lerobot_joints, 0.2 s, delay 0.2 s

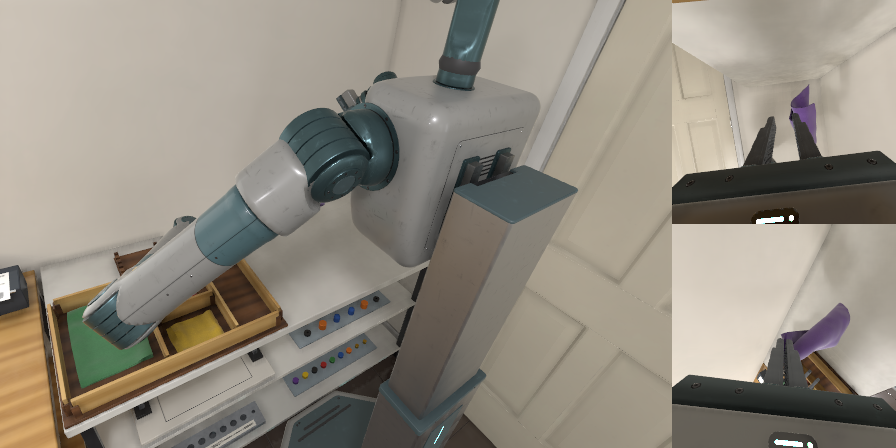R joints 65 52 -64 136 54 -73 -34, 573 -139 419, 55 41 -73, -70 -25 -67, 3. L joints 21 44 -48 98 124 -46 -88, 500 83 202, 8 -97 -24, 100 8 0, 30. Torso joints 928. Base. Camera -319 550 855, 62 -56 -56, -60 -79 12
{"right_j1.pos": 64.8, "right_j2.pos": 52.1, "right_j3.pos": -63.5, "right_j4.pos": 136.0, "right_j5.pos": 54.2, "right_j6.pos": -72.6, "right_j7.pos": -33.7, "right_grip.pos": 2, "left_j1.pos": 20.7, "left_j2.pos": 44.4, "left_j3.pos": -47.6, "left_j4.pos": 98.2, "left_j5.pos": 123.8, "left_j6.pos": -45.5, "left_j7.pos": -88.3, "left_grip.pos": 24, "t1.pos": 928.2, "forward.pos": 0.0, "left.pos": 0.0, "turn_left.pos": 0.0}

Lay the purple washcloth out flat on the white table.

{"right_j1.pos": 64.7, "right_j2.pos": 52.7, "right_j3.pos": -64.2, "right_j4.pos": 134.5, "right_j5.pos": 59.8, "right_j6.pos": -66.6, "right_j7.pos": -44.1, "right_grip.pos": 0, "left_j1.pos": 24.0, "left_j2.pos": 42.8, "left_j3.pos": -46.5, "left_j4.pos": 93.4, "left_j5.pos": 128.5, "left_j6.pos": -57.7, "left_j7.pos": -92.2, "left_grip.pos": 24, "t1.pos": 928.2, "forward.pos": 0.0, "left.pos": 0.0, "turn_left.pos": 0.0}
